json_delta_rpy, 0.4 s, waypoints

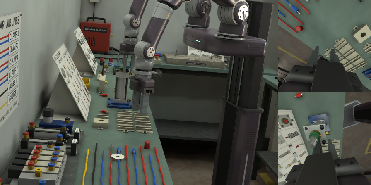R 421 -80 183, 0 0 -100, -99 14 0, 24. L 473 339 111, 0 0 -100, 34 -94 0, 39. Base. Camera 930 1868 543, -27 -93 -22, -96 26 9

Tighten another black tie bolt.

{"right": {"position": {"x": -7.4, "y": -2.8, "z": 0.3}, "rotation": {"roll": 0.0, "pitch": 0.0, "yaw": 53.3}, "grip": 0.18}, "left": {"position": {"x": 0.1, "y": 0.0, "z": 0.0}}}
